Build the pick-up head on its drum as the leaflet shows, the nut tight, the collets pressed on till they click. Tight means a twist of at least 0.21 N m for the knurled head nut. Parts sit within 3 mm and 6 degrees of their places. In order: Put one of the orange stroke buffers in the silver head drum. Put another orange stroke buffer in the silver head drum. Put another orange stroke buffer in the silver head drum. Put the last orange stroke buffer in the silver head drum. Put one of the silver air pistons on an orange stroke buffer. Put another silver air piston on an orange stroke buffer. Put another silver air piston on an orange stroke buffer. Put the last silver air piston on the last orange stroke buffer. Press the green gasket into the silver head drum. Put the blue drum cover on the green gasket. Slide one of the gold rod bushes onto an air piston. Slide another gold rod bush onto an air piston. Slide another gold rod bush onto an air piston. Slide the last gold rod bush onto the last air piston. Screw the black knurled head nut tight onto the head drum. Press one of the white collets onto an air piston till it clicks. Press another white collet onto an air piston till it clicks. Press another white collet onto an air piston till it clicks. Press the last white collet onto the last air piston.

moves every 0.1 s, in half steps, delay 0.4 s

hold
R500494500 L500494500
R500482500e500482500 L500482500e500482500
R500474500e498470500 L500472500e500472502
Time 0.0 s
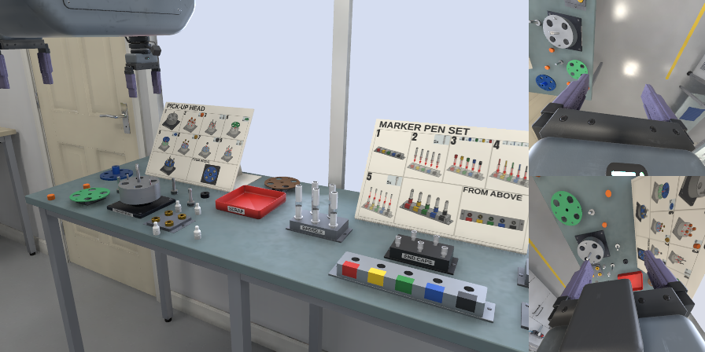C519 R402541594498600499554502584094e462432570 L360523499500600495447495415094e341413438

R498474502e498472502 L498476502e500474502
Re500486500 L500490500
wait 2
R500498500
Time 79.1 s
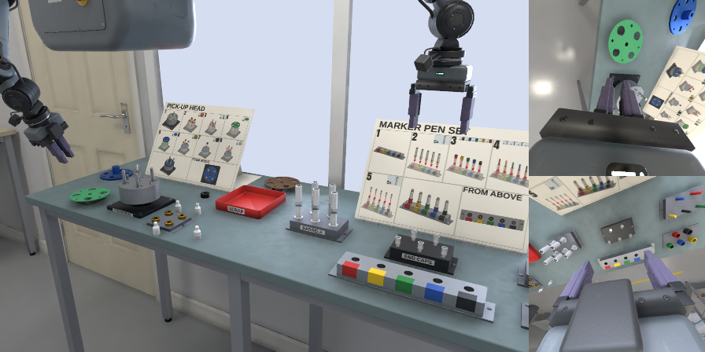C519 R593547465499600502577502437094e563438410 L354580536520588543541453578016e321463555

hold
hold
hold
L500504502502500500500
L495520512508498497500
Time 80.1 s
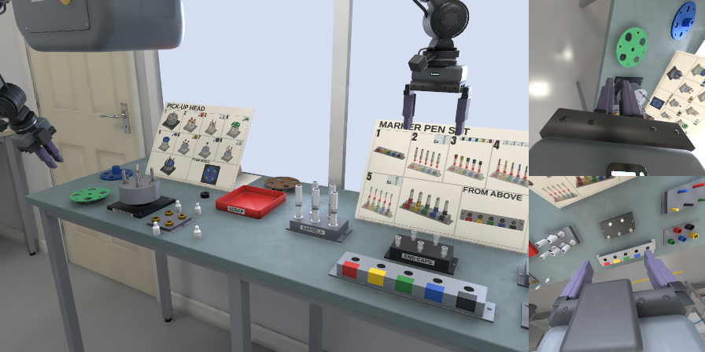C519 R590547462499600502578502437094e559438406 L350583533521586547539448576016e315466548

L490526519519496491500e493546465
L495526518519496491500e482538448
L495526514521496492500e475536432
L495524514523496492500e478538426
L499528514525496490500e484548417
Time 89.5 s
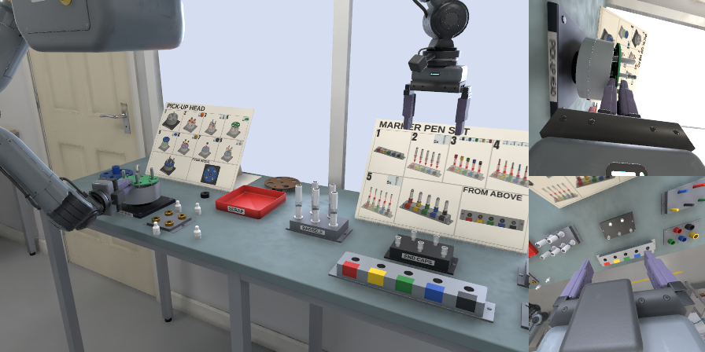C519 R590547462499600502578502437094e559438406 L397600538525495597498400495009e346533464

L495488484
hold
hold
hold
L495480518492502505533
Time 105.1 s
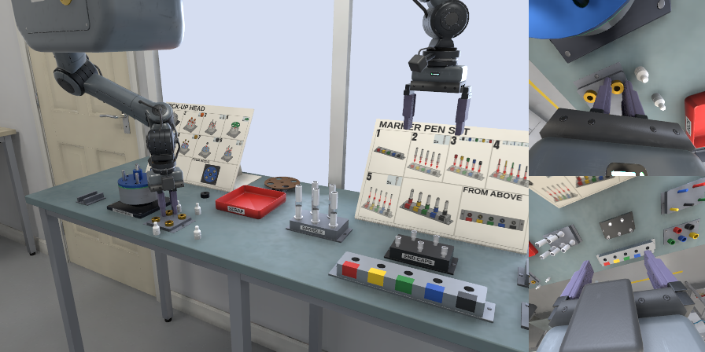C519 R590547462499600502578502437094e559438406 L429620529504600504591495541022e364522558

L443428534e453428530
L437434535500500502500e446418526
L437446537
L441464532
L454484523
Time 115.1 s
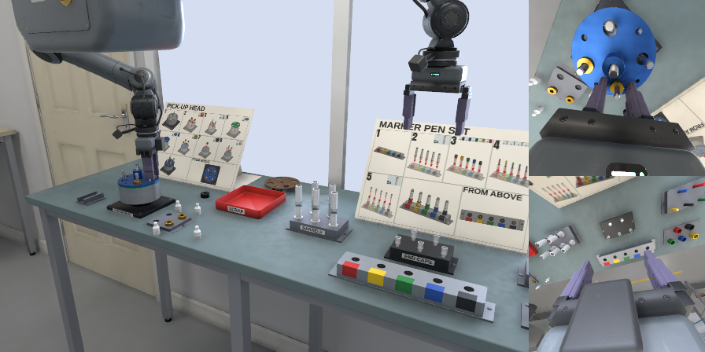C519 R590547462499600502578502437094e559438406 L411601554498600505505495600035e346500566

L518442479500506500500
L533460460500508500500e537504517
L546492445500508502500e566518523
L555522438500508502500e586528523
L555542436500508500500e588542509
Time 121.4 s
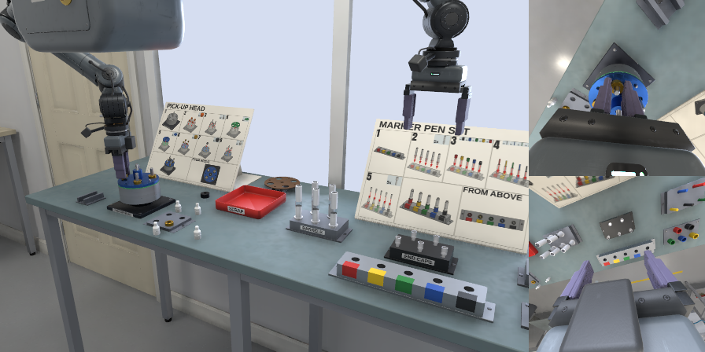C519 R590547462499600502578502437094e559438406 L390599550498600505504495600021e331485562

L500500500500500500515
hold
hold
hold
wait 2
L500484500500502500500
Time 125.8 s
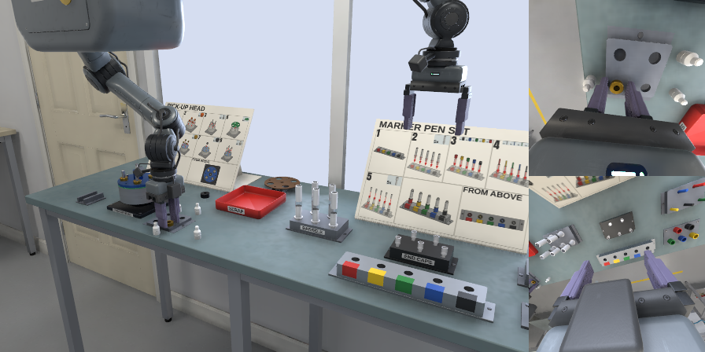C519 R590547462499600502578502437094e559438406 L432621511501600505560496580025e383522562

L495436510500504500500
L488420521500510500500
L479418536500514502500
L468424550502514502500e475440542
L459434561502514502500e464422547
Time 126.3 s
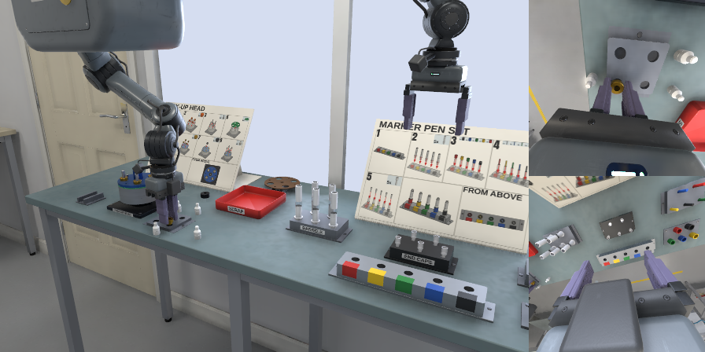C519 R590547462499600502578502437094e559438406 L432616511501600504560496580023e383521563

L455442569500516502500e441418540
L452450573498516500500e416424522
L452458575500516500500
L450464576500514500500
L450468580500514500500
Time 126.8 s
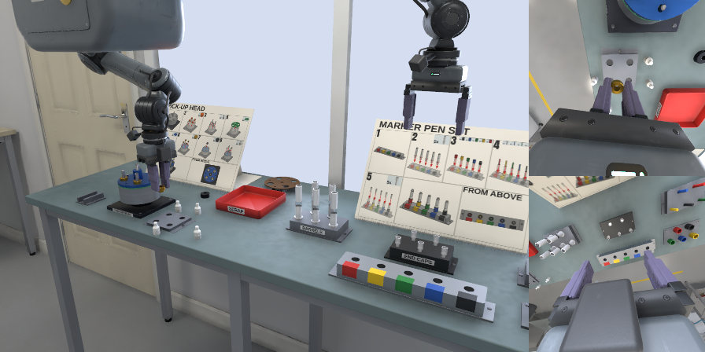C519 R590546462499600502578502437094e559438406 L425596522501600505569495572023e376506572

L445476584500516500500
L447486588500514500500
L450502580502514500500
L459518567502514500500
L471528544500510500500
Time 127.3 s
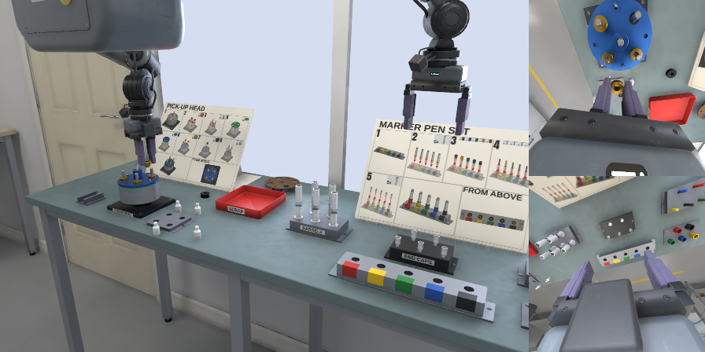C519 R590546462499600502578502437094e559438406 L412584543502600504579496561023e351487574

L486528521500506500500
L498522506
L502512500
hold
hold
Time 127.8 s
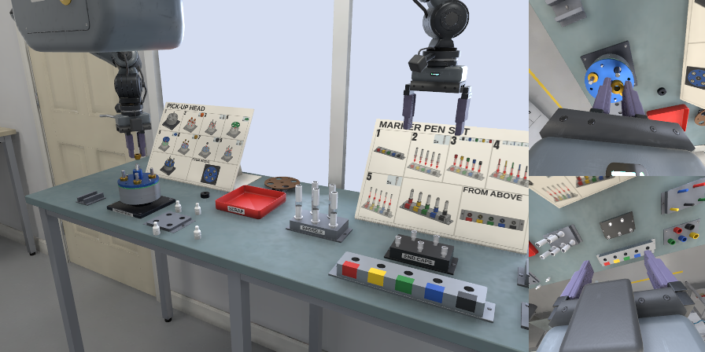C519 R590547462499600502578502437094e559438406 L400586562502600504586496551023e336479567

hold
L500512500
L498526500500502498500
L498538500
L498542500
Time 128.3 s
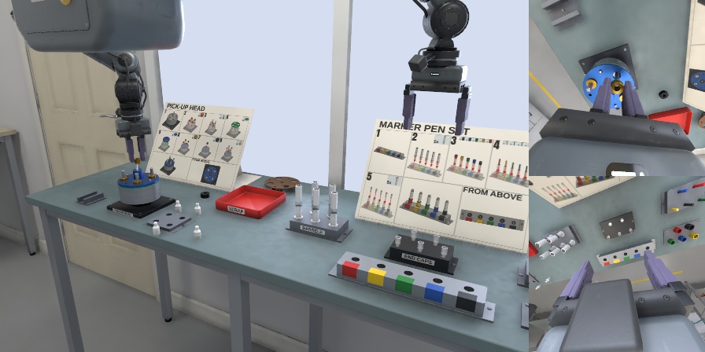C519 R590547462499600502578502437094e559438406 L399589563502600504586496550023e337481568

L500536500
L502526500
L500514500
L500504500
hold
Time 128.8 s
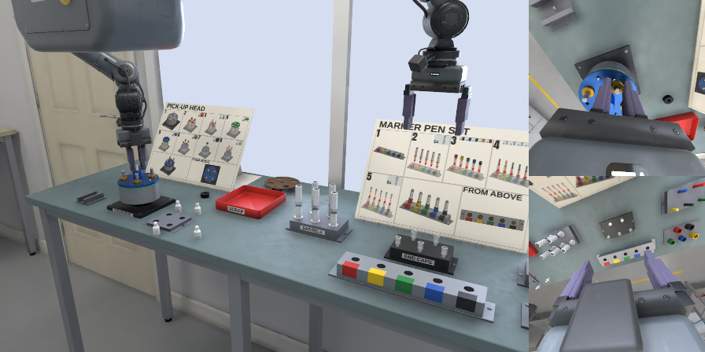C519 R590547462499600502578502437094e559438406 L399598563503600504587495549023e338484568

hold
L500502500500498500517
hold
L500502500500500500500
hold
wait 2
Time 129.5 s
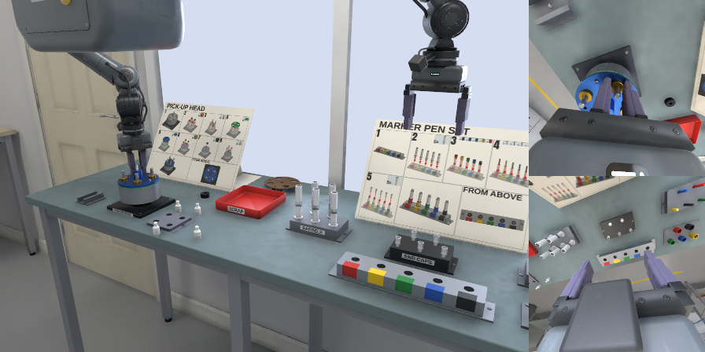C519 R590547462499600502578502437094e559438406 L399600563503600504587495550023e340485568

L502484500500498500500
L506456502500494500500
L520440504500488500500
L542442505500484500500
L568462507500482500500
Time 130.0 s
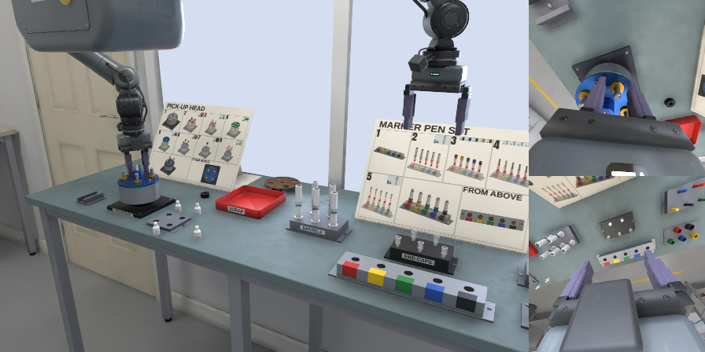C519 R590547462499600502578502437094e559438406 L399600563503600504587495550040e340485568

L588494509500480502500
L598522510500478502500e600538536
L598540510500478500500e602538528
L592552509500480500500e595544515
L586562509500480500500
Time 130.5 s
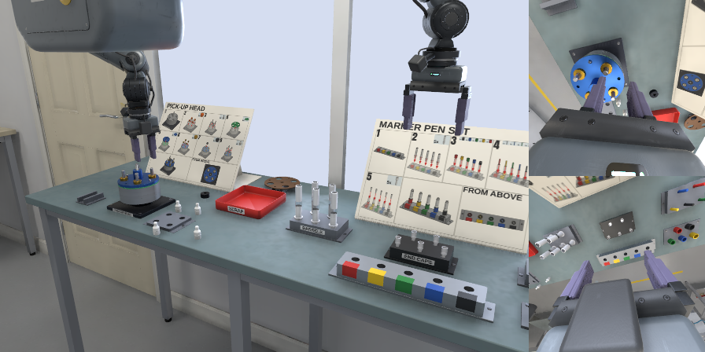C519 R590547462499600502578502437094e559438406 L408588564503600505580494560040e343484571

L582564508500478500500
L575564510500478500500
L564562507500482500500
L548556506500486500500
L530546504502490498500
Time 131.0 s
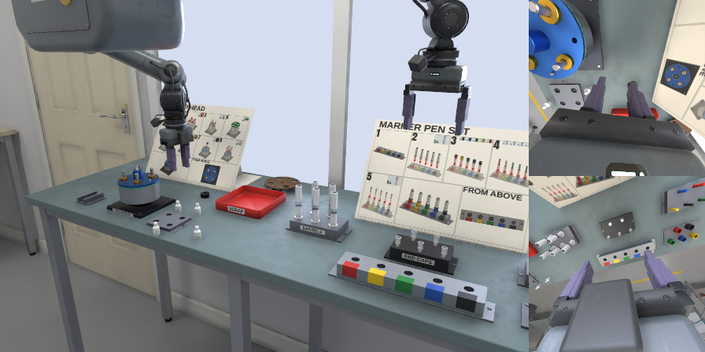C519 R590547462499600502578502437094e559438406 L433599567501600505566496575040e369496577

L514534503502492498500
L504522500
hold
hold
hold
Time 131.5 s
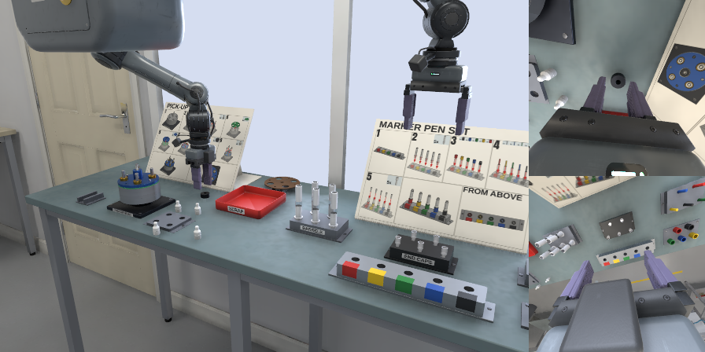C519 R590546462499600502578502437094e559438406 L449615569500600505554496584040e387507573

L500508500
L502516500
L502514500
L500510500
L500510500
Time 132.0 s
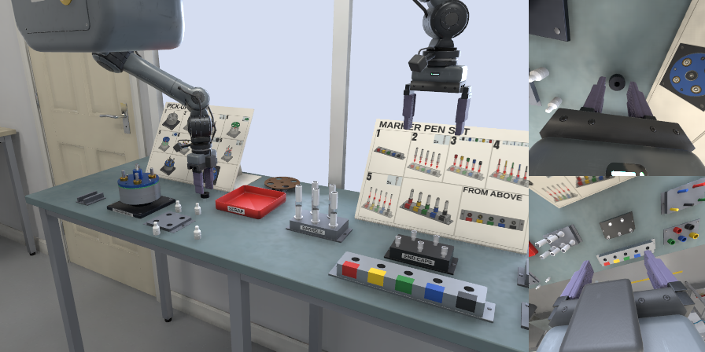C519 R590547462499600502578502437094e559438406 L449618569500600505552495585040e388508572

L500512500
L502508500
L500504500
hold
hold
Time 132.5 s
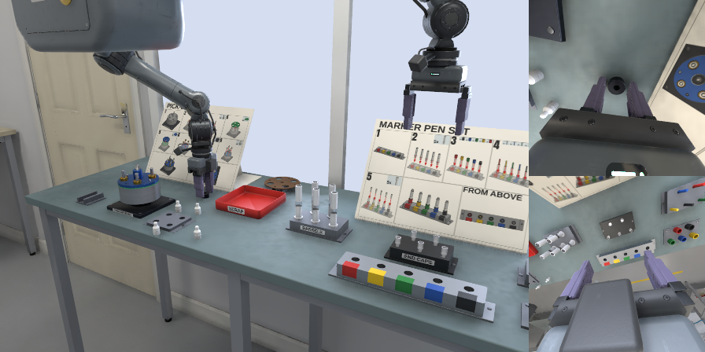C519 R590547462499600502578502437094e559438406 L449621569500600505552495585040e389510571

L500500500500500500460
hold
hold
hold
hold
hold
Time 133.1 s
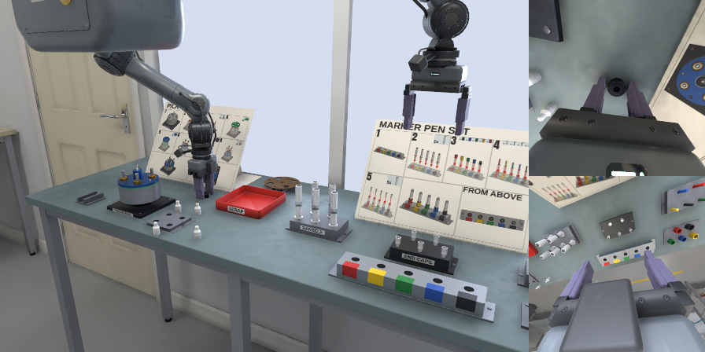C519 R590547462499600502578502437094e559438406 L450623569500600505552495585040e389510570

L500494500
L500474500500498500500
L496450498500496500500
L481434492500488500500e466466519
L457430485500476502500
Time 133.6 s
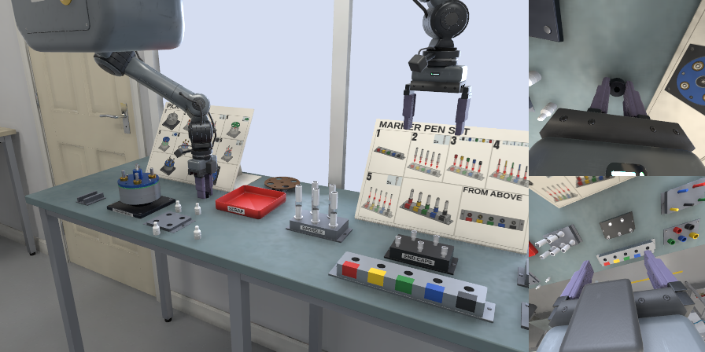C519 R590547462499600502578502437094e559438406 L449623569500600505552495585027e390510570

L441432479500470502500
L432438477498470500500
L426442474498470500500
L424446474500470500500
L424452474500470500500
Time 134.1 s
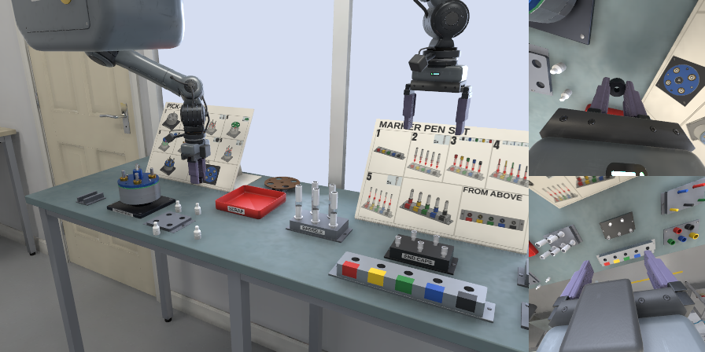C519 R590546462499600502578502437094e559438406 L443607566500600506541495591027e381504574

L422456476498468502500
L418458476498468502500
L418460476500470500500
L424470476500474500500
L436484477500478500500
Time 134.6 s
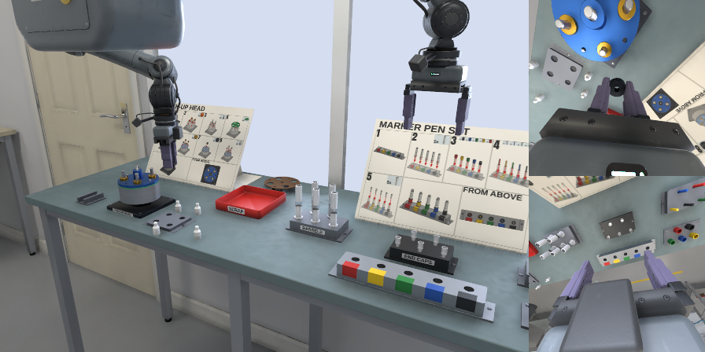C519 R590546462499600502578502437094e559438406 L423592559499600505513495599027e359495574

L459500485500486500500
L478512494498492500500
L492512501
L498506502500498500500
hold
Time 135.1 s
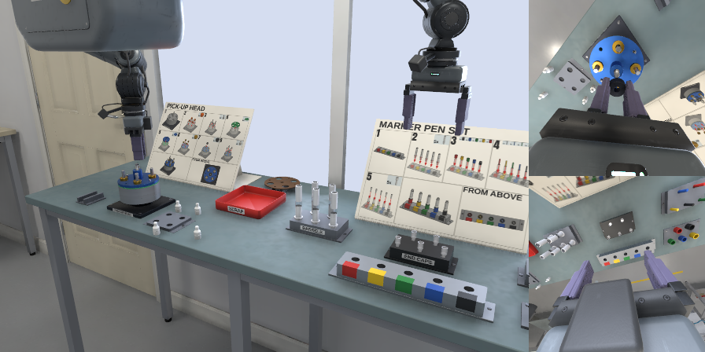C519 R590547462499600502578502437094e559438406 L403584552497600505487495599027e339485568

hold
hold
L500510500
L500522498
L500524498500502500500
L498518500
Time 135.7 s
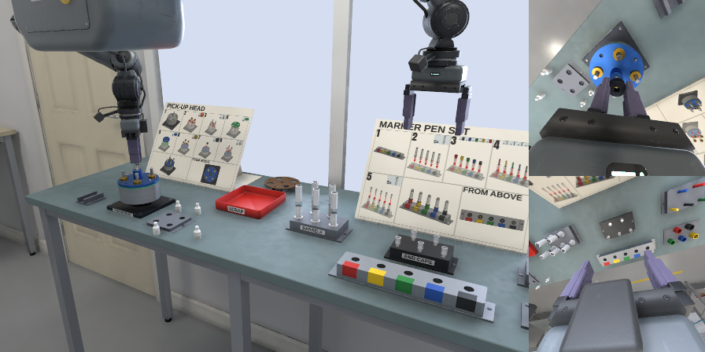C519 R590547462499600502578502437094e559438406 L401586552497600504485496599027e337484566

L498510500
hold
hold
L498502500500542500500e506496504
L498502500500584500500
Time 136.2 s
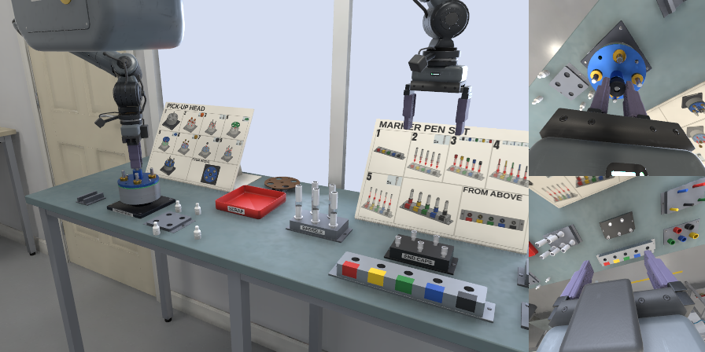C519 R590547462499600502578502437094e559438406 L401591552497600504486496599027e337487566

L500502500500600500500
L500502500500602500500
L500502500500602500500
L500502500500602500500
L500502498500602500500
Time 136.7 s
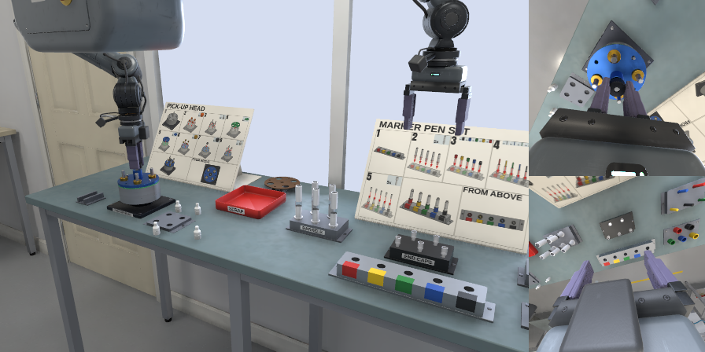C519 R590547462499600502578502437094e559438406 L401591552498600505516496599027e338486567

L500502498500602500500e506494504
L500502498500602500500
L500502498500602500500
L500502498500600500500
L500502498500600500500
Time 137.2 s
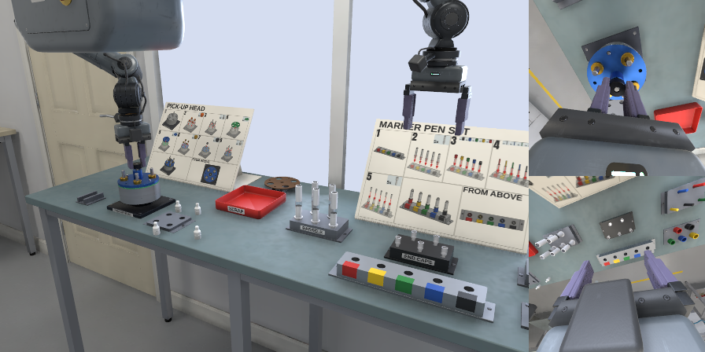C519 R590547462499600502578502437094e559438406 L402591552503600504590496543027e338486567

L500502498500602500500
L500502498500602500500
L500502498500602500500e504496504
L498502498500600500500
L498502498500600500500
